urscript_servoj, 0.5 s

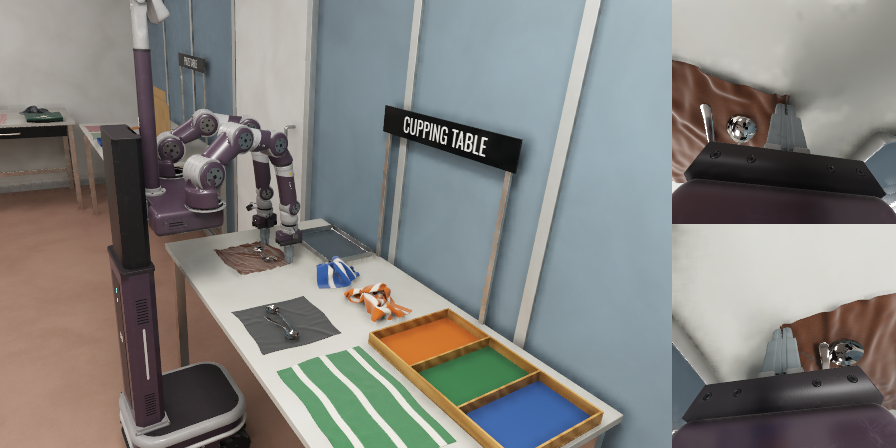R joints -16 52 38 77 0 12 -72, 426 -86 13, 1 0 -100, -100 3 -1, 1. L joints -11 56 29 88 0 7 -68, 417 118 13, 0 0 -100, 98 18 0, 2. Torso joints 809. Base. Camera -451 -1715 885, 52 77 -36, 84 -54 6
servoj([-0.2746, 0.9087, 0.6674, 1.3478, -0.0085, 0.2074, -1.2596]) # right
rq_move(252) # right
servoj([-0.1960, 0.9708, 0.5119, 1.5287, -0.0058, 0.1242, -1.1914]) # left
rq_move(250) # left
set_torso([0.809])
set_base([0.000, 0.000, 0.0000])

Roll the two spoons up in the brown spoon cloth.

servoj([-0.2772, 0.8676, 0.6751, 1.3833, -0.0059, 0.2122, -1.2684]) # right
rq_move(255) # right
servoj([-0.1961, 0.9359, 0.5217, 1.5627, -0.0004, 0.1163, -1.2057]) # left
rq_move(255) # left
set_base([0.000, 0.000, -0.0001])
